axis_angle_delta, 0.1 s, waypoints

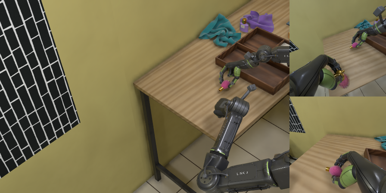R 654 -144 49, -1 62 -79, 100 2 -1, 29, tips 15 25 124, 24 69 125, 6 70 125, -10 43 56, -22 42 51. L 481 33 104, 0 -37 -93, -100 -1 0, 13, tips 16 -36 123, 23 -64 125, 5 -63 124, -10 -43 56, -22 -41 51. Base. Camera -341 1044 1484, 59 -42 -69, -66 -74 -12

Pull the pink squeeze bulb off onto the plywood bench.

right position: 0.8 -0.2 -0.9; rotation: 0.60 -0.58 -0.55 0.6; gripper: 1.5; thumb: 0.1 1.8 -0.5; index: -0.1 -0.8 -0.2; middle: 0.0 -0.8 -0.3; ring: 0.0 0.0 0.0; little: 0.1 -0.1 0.1
left position: 0.0 0.1 0.0; rotation: 0.45 0.29 -0.85 0.7; gripper: 0.0; thumb: 0.2 -2.6 -1.2; index: -0.2 1.5 -0.5; middle: 0.0 1.4 -0.7; ring: 0.0 0.0 0.0; little: 0.0 0.0 0.0
base: 0.1 0.1 0.0
